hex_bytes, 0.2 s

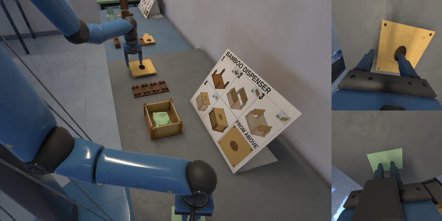R 72 621 204, 0 100 0, 100 0 -5, 22. L -186 602 1038, 0 100 0, 96 0 29, 68. Base. Camera 657, 0 69 72, 100 0 0

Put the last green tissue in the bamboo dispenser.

7F57FD8AE800800800C4C800800800800800800478800800800
